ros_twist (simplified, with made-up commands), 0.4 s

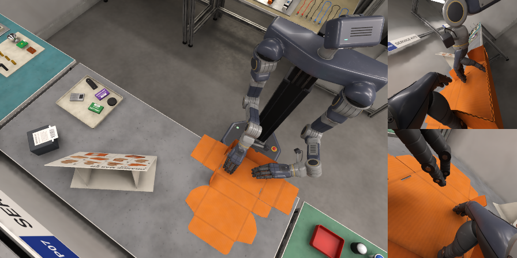R 471 -67 16, 3 0 -100, 100 2 3, 96, tips 16 -9 123, 21 106 124, 4 106 126, -13 107 122, -28 105 102. L 466 73 78, 38 -33 -86, -36 81 -47, 96, tips 15 13 123, 21 -106 124, 4 -106 126, -13 -107 122, -28 -104 102. Base. Camera 925 -118 1183, -39 -19 -90, -55 84 5

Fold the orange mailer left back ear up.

right_twist: {linear: {x: 0.000, y: 0.000, z: 0.000}, angular: {x: 0.00, y: 0.00, z: 0.00}}
right_gripper: {position: 0.096}
right_thumb: {thumb_x: 0.000, thumb_y: 0.000, thumb_z: 0.000}
right_index: {index_x: 0.000, index_y: 0.000, index_z: 0.000}
right_middle: {middle_x: 0.000, middle_y: 0.000, middle_z: 0.000}
right_ring: {ring_x: 0.000, ring_y: 0.000, ring_z: 0.000}
right_little: {little_x: 0.000, little_y: 0.000, little_z: 0.000}
left_twist: {linear: {x: 0.095, y: 0.104, z: -0.015}, angular: {x: -0.18, y: 0.31, z: -0.28}}
left_gripper: {position: 0.077}
left_thumb: {thumb_x: 0.000, thumb_y: -0.042, thumb_z: 0.003}
left_index: {index_x: 0.000, index_y: 0.027, index_z: 0.002}
left_middle: {middle_x: 0.000, middle_y: 0.026, middle_z: -0.002}
left_ring: {ring_x: 0.000, ring_y: 0.031, ring_z: 0.000}
left_little: {little_x: 0.000, little_y: 0.022, little_z: 0.010}
cmd_vel: {linear: {x: 0.000, y: 0.000}, angular: {z: 0.000}}
